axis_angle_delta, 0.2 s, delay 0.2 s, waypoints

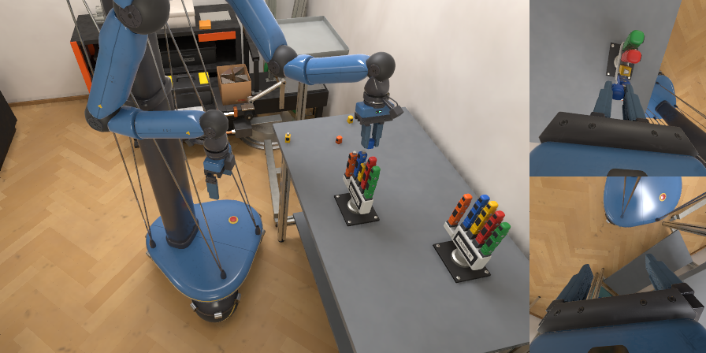R 209 -206 939, 0 0 -100, 0 100 0, 94. L 614 -16 1049, 10 -18 -98, -87 -49 0, 22. Base. Camera 558 -914 1770, -20 67 -72, 96 29 1

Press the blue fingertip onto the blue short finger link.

right position: 0.1 0.0 0.0
left position: -1.1 -0.9 -0.1; rotation: -0.62 0.77 -0.15 0.3; gripper: 0.0
base: 0.0 0.0 0.0
